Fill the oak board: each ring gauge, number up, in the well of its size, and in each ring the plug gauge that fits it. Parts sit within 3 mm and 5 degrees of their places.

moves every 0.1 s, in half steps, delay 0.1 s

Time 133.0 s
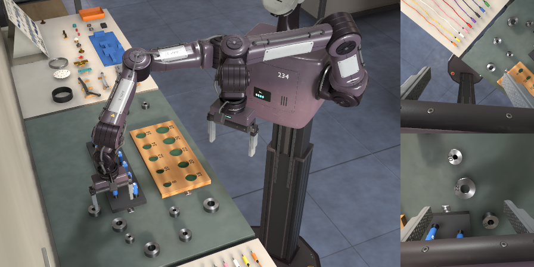C538 R423811551500600500408500460110e446714617 L518719513500600500415500552110e590653548

hold
hold
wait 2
R506498500
R509496501
R507496502
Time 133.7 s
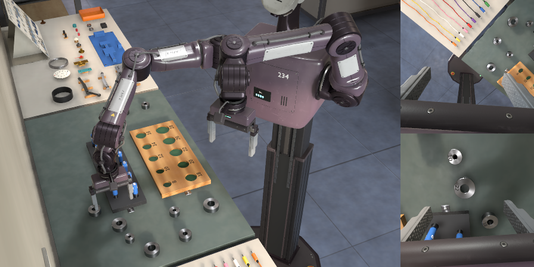C538 R424810551500600500408500460110e446714617 L518719513500600500415500552110e590653548

hold
hold
R503516501500500500467 L524506496
R503536501 L545512489
R505552502 L569518480
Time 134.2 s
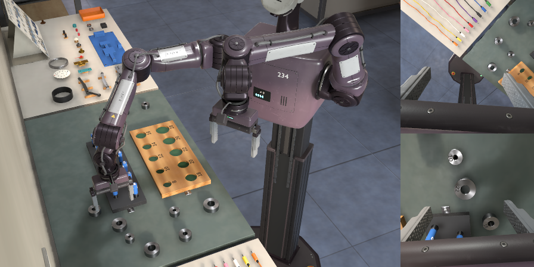C538 R424813551501600500408500460110e446714617 L521720512500600500415500552110e592653547

R504560501e508528476 L589522475e571500473
R503552501 L599524474e577502477
R503534501 L601526473e576508480
R503516503 L599526474e572510483
L597526474e568512489
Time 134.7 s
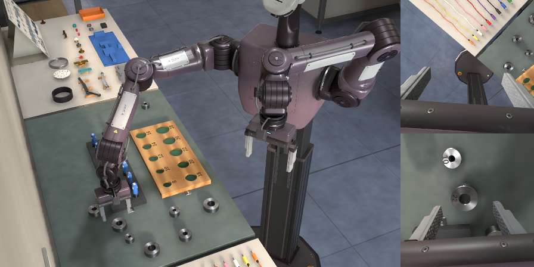C538 R424826551500600500408500460077e448721613 L546727504500600500415500552110e614653540

L599526474e567514491
L599526474e564518495
L598526472e564528490
L596526473e562534484
L589524475
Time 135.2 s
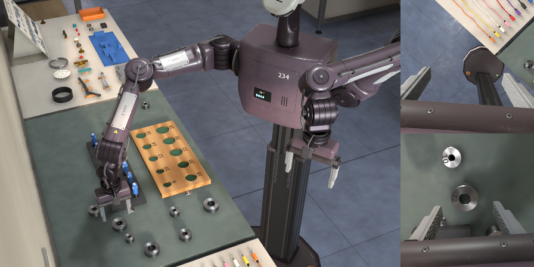C538 R424827551500600500408500460077e448721613 L573735497500600500415500552110e636659538

L576520480e544530491
L553514488e528528490
L533508493e516520490
L516502497
hold
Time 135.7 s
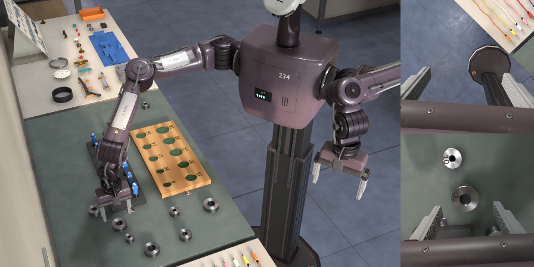C538 R424826551500600500408500460077e448721613 L588739492500600500415500552110e649667536

hold
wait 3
R501498504
hold
hold
R504524499500502500494
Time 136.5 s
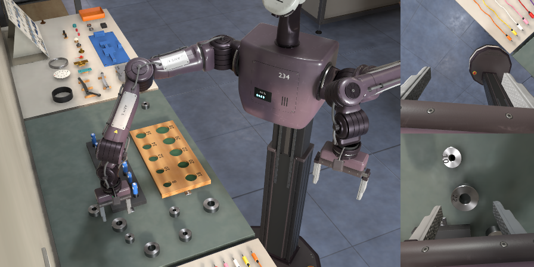C538 R424827551500600500408500460077e448721613 L588739492500600500415500552110e649667536

R508548497
R508550497
R506538498499498503500
R503526501499500503492
R503514503
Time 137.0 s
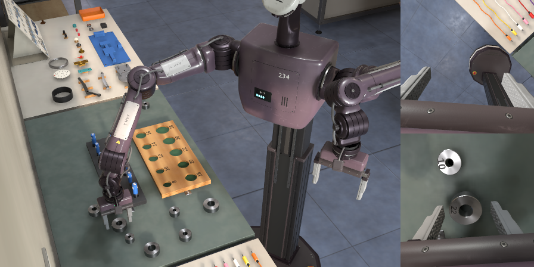C538 R425837550500600500408500460071e450727609 L588739491500600500415500552110e649667536

R503504501
R501500502
hold
R501498504500500500460
R501498504500500500460
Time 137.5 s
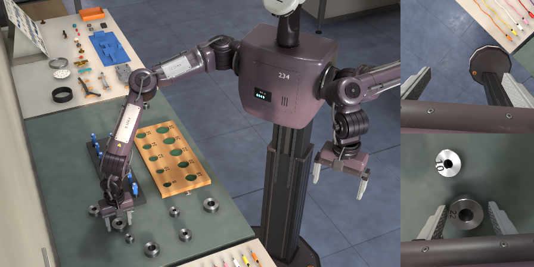C538 R425839550500600500408500461063e451729608 L588739492500600500415500552110e649667536

R501498502500500500460
R501498502500500500490
R501498502500500500490
R501498504500500500490
hold
hold
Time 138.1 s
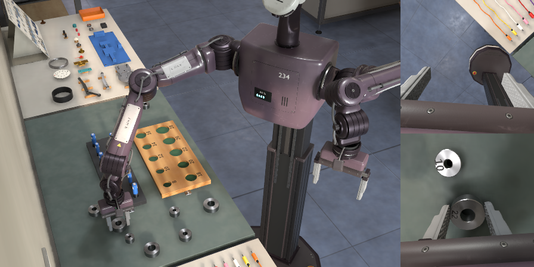C538 R425839550500600500408500461052e451729608 L588739492500600500415500552110e649667536

hold
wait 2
R503476501
R504450505
R508424516497498499500
R516410535497496499500e476446557
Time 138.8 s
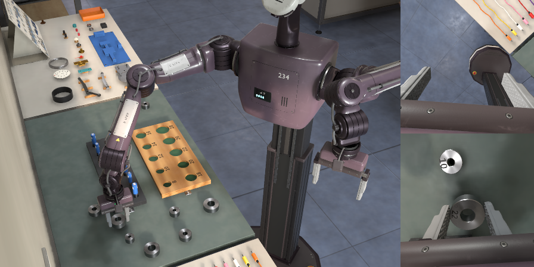C538 R425832551500600500408500460052e449726611 L588739491500600500415500552110e649667536

R529420560496496499500e473448581
R542442583497494497500
R546466594497494497500
R547484598497496497500
R550492599497496497500
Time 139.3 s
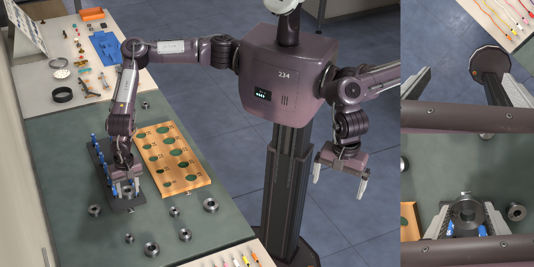C538 R435816571501600496410499456052e443715637 L588739492500600500415500552110e649667536

R550496599497494497500
R550498599497494497500
R550498601497494497500
R550498601497494497500
R550498601497496497500e560518606
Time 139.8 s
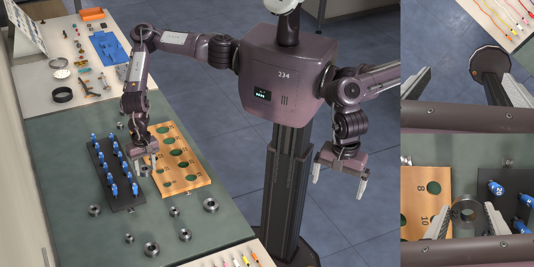C538 R448816598504600492413500451052e449717669 L588739492500600500415500552110e649667536

R550498599497496497500e571520606
R549498597497494497500e584518600
R550500599497494497500e596508593
R550502599497496497500e606498584
R550512599497496499500e612492571
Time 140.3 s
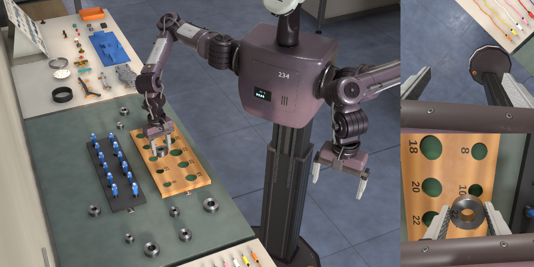C538 R461816626507599489415500447052e472721698 L588739492500600500415500552110e649667536

R545524592496496499500e606482554 L504500501
R537540574497496497500e568478529 Le497500497
R527552554497496497500e520474510
R512548530e493482498
R504534511500498500500e486500496
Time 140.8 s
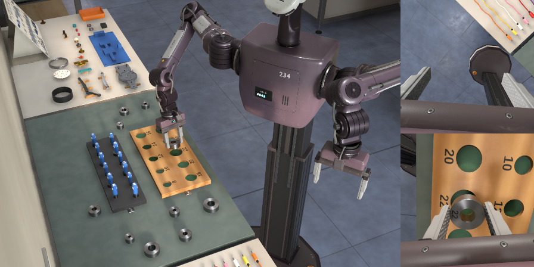C538 R471827647510598486417500444052e493716710 L588739492500600500415500552110e648667535

R501516502
R503502501
hold
hold
R509502497
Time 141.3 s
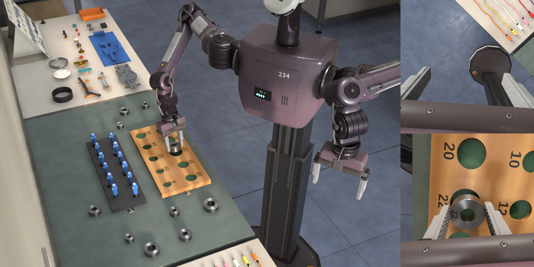C538 R471831647510598486417500444052e491717710 L588739492500600500415500552110e649667535

R514506493
R511508494
R506510500
R501506504
R498502507
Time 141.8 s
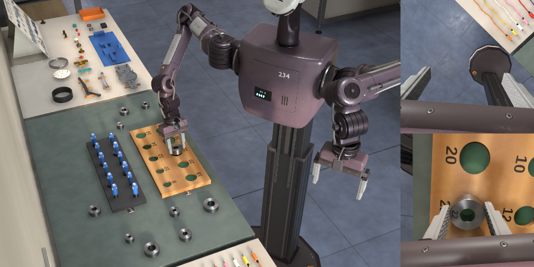C538 R473833646510599486417500444052e490717709 L588739492500600500415500552110e648667535

R499502504
R503504501501500502500
R503506501508500506500
R503504501514500510500
R504504499517500513500
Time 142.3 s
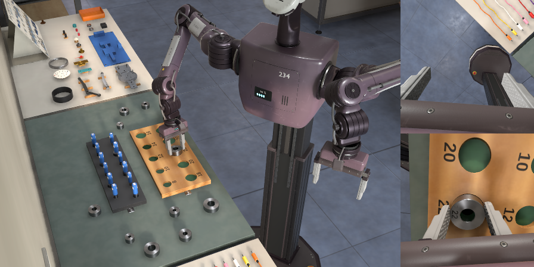C538 R473835646507599490417500444052e488718708 L588739492500600500415500552110e649667535

R504504499517500513500e448496472
R504502499511500507500
hold
hold
hold
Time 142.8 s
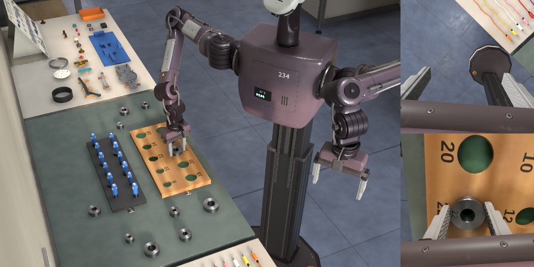C538 R473836646500600500417500444052e479718704 L588739492500600500415500552110e648667535

R503500501500500500513
hold
hold
hold
hold
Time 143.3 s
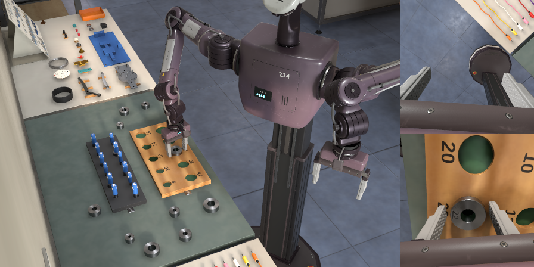C538 R473836646500600500417500444065e479718704 L588739492500600500415500552110e648667535

hold
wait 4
R500480500e498486501
R500460494500500500497e499476498
R501456466500502500500e476492487
R498462433500506500500
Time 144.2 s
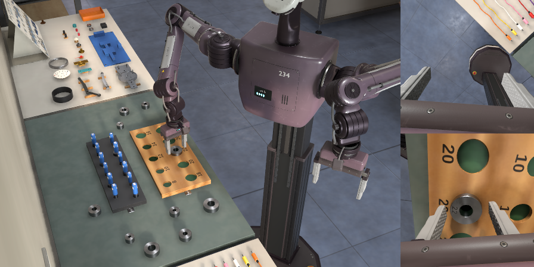C538 R473830644500600500417500444065e480715704 L588739492500600500415500552110e649667535

R495476413500506500500
R493490401500506500500
R494498398500508500500
R498498397500508500500
R500498398500506500500
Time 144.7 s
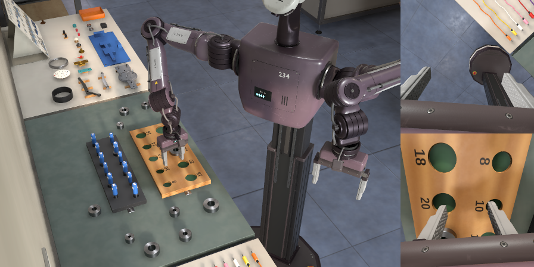C538 R471826618500600500414500449062e458719684 L588739492500600500415500552110e648667535

R503498399500506500500
R505498401500508500500
R505498399498508501500
R505498399498506501500
R505498401500506500500
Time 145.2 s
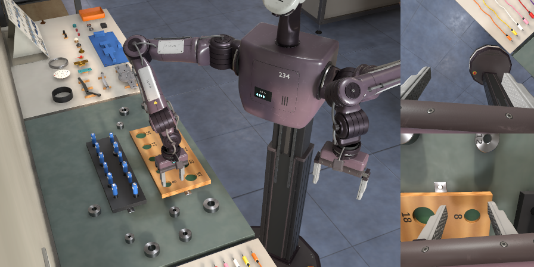C538 R471826589499600500411500455062e444720650 L588739492500600500415500552110e649667536

R507498406500506500500
R509498416500506500500
R506498439497504499500
R503498461497502499500
R502498482
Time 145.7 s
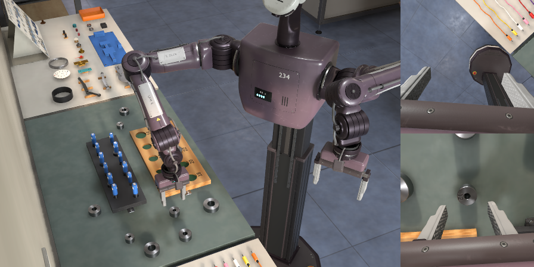C538 R473826566500600500408500460062e444722626 L588739491500600500415500552110e649667536

hold
hold
hold
R503524503501500502494
R505548502
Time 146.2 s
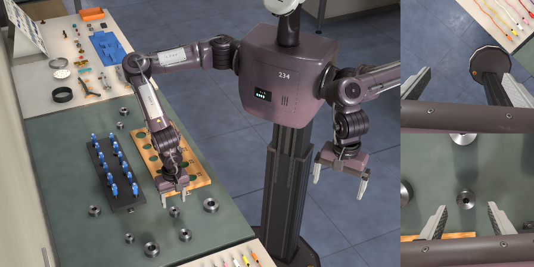C538 R473827565500600500408500460062e445722624 L588739492500600500415500552110e649667536

R503550503
R501540504
R501526504498500501489
R501516502
R501506502
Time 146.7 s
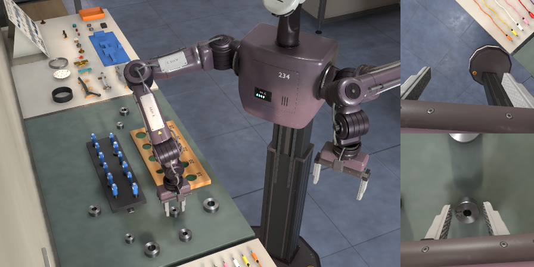C538 R473838565499600500408499460048e446728621 L588739492500600500415500552110e649667536

hold
R501498502500500500460
R501498502500500500460
R501498502500500500462
hold
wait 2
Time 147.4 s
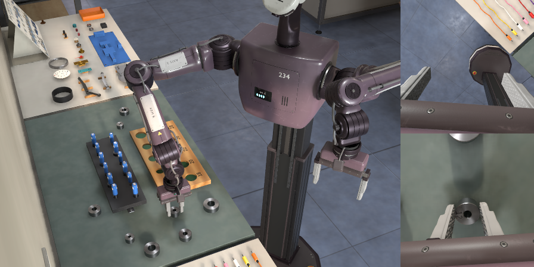C538 R473839565499600500408499460037e446728621 L588739492500600500415500552110e649667536

R499480504
R498460511497500499500e493474515
R490450537e486470550
R481452566495500498500e484474588
R473468586494500496500
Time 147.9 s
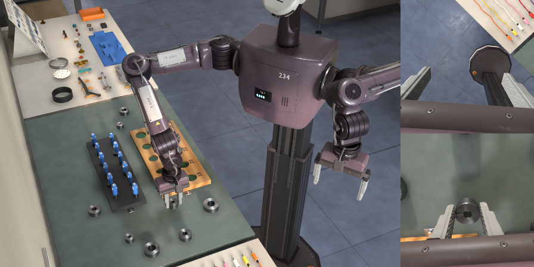C538 R472830571500600498408499460037e444724627 L588739491500600500415500552110e649667536

R468486596495500498500
R467496599495500498500
R470498595495500498500
R470500595495500498500
R471498597495500498500
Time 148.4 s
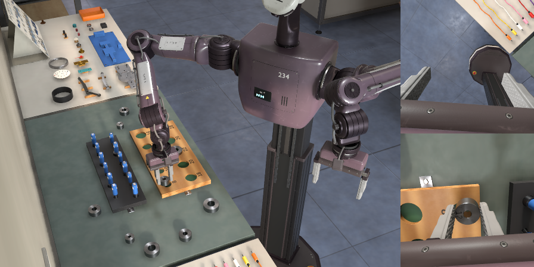C538 R463828597503600493408500460037e446720661 L588739492500600500415500552110e649667536

R471498597495500498500
R471498597493500498500
R469498598493502498500e570488590
R470498595495500498500e568490574
R474500583495500498500e555492553
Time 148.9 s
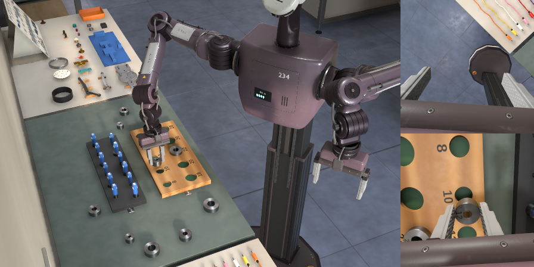C538 R454828624505599486408500461037e464717691 L588739492500600500415500552110e649668536

R480504569e542492536
R486512545498500501500e520494516
R493516522
R499510509
hold
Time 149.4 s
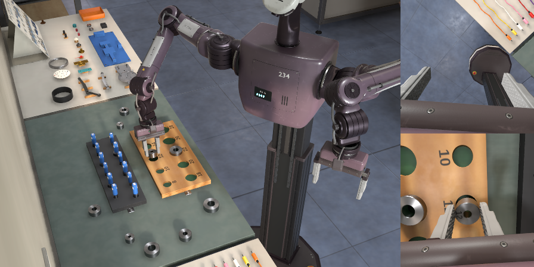C538 R449831637506598484408499460037e473715700 L588739492500600500415500552110e648667535

hold
hold
hold
hold
R504498499
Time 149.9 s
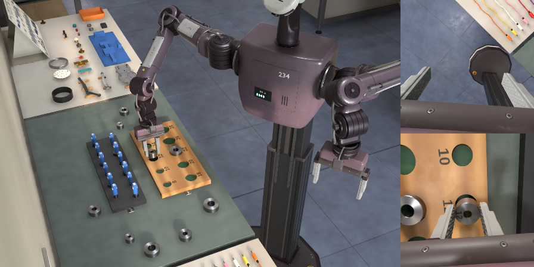C538 R449831637506599484408499460037e473715700 L588739492500600500415500552110e649667536

hold
hold
R503496501
hold
R503498501
R504508499499500498500
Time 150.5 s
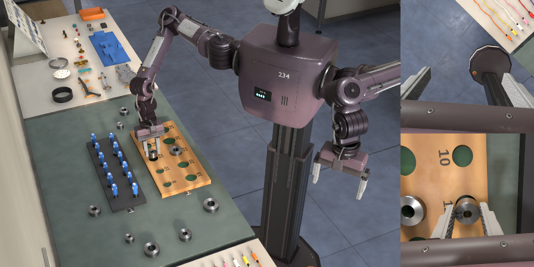C538 R449831637506599484408499460037e473715700 L588739492500600500415500552110e649667536

R506516498
R504510501
R502504506
R502504506
R503506501501500502500
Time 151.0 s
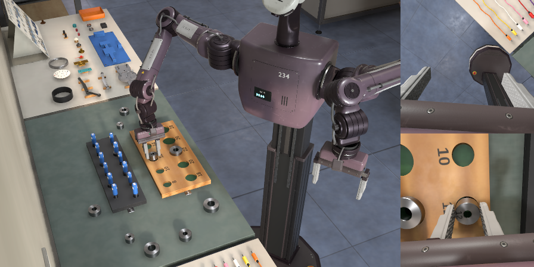C538 R450834637507598484408500460037e471716698 L588739492500600500415500552110e649667535

R503506501510500505500
R502504499517500507500
R502502499520500508500
R504502499518500509500
R504500499511500507500
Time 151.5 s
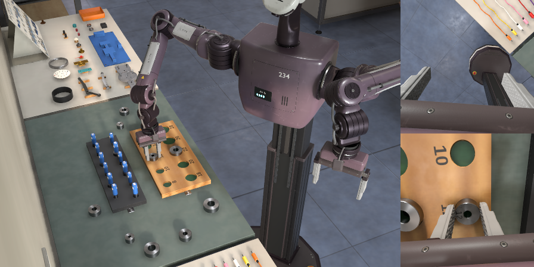C538 R450835637502600496408500460037e466716694 L588739492500600500415500552110e649667536

hold
R503498501
hold
R503498501500500500513
hold
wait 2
